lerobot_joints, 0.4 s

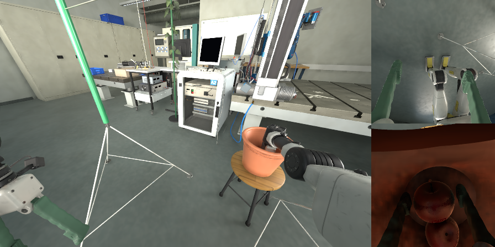R joints 106 27 18 19 30 -80 75, 738 -688 448, 0 -3 -100, -68 73 -2, 94. L joints 155 46 -91 123 -84 32 164, 501 228 727, -22 -20 -95, -9 -97 22, 124. Torso joints 93. Camera 321 -25 1083, 83 -24 -50, -28 -96 0
{"right_j1.pos": 105.8, "right_j2.pos": 26.5, "right_j3.pos": 18.4, "right_j4.pos": 19.0, "right_j5.pos": 30.1, "right_j6.pos": -79.8, "right_j7.pos": 75.3, "right_grip.pos": 76, "left_j1.pos": 154.8, "left_j2.pos": 46.0, "left_j3.pos": -91.5, "left_j4.pos": 122.7, "left_j5.pos": -83.5, "left_j6.pos": 32.4, "left_j7.pos": 163.8, "left_grip.pos": 100, "t1.pos": 93.1}

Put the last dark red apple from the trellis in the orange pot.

{"right_j1.pos": 105.0, "right_j2.pos": 26.1, "right_j3.pos": 16.9, "right_j4.pos": 23.5, "right_j5.pos": 35.0, "right_j6.pos": -83.8, "right_j7.pos": 71.3, "right_grip.pos": 76, "left_j1.pos": 154.8, "left_j2.pos": 46.0, "left_j3.pos": -91.4, "left_j4.pos": 122.8, "left_j5.pos": -83.5, "left_j6.pos": 32.4, "left_j7.pos": 163.8, "left_grip.pos": 100, "t1.pos": 93.1}
